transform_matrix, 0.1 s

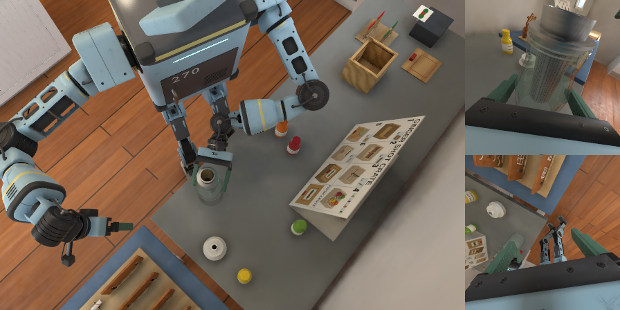R 403 -442 215, 0 35 -94, -50 -81 -30, 110. L 392 -131 100, 72 -60 -34, -64 -77 0, 93. Base. Camera 720 -220 1219, -32 17 -93, 47 88 0
right matrix: 0.866 -0.501 0.005 0.403 -0.471 -0.810 0.349 -0.442 -0.171 -0.304 -0.937 0.215; gripper: 0.110
left matrix: 0.266 -0.641 0.720 0.392 -0.218 -0.768 -0.603 -0.131 0.939 0.003 -0.344 0.100; gripper: 0.093
base: 0.000 0.000 0.000

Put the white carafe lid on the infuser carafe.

right matrix: 0.918 -0.396 -0.033 0.434 -0.351 -0.848 0.398 -0.398 -0.186 -0.353 -0.917 0.204
left matrix: 0.266 -0.641 0.720 0.393 -0.218 -0.767 -0.603 -0.131 0.939 0.003 -0.344 0.100; gripper: 0.084
